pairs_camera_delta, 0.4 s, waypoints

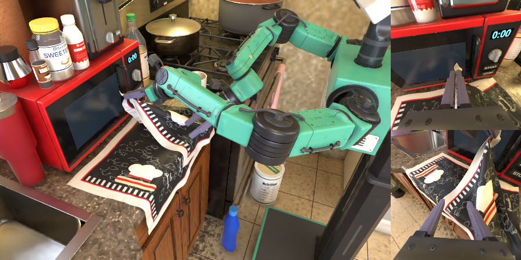R -14 -5 910, -77 59 24, -22 -60 77, 55. L -206 -108 882, -79 6 61, 49 -54 69, 3. Camera 622, 0 -78 -62

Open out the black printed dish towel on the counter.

R: position x=-38 y=+46 z=-6 rotation rx=+1.0 ry=+4.2 rz=+0.6 grip=-3 | L: position x=+0 y=+0 z=+0 grip=+3
